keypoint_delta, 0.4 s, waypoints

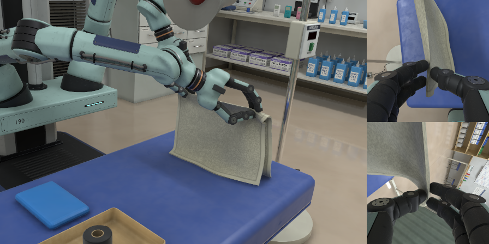R 217 339 1012, 87 45 20, 36 -87 35, 0, tips 0 -13 175, 15 10 177, -15 8 179. L 33 344 1186, 43 90 -8, -69 27 -67, 2, tips 0 15 176, 15 -7 179, -15 -12 177. Camera 569, 2 36 93, 100 -7 0

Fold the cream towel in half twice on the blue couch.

R511472509517461511512457506t500525486i500482491m500476487 L515458512512496512505496505t500475487i500524488m500517492
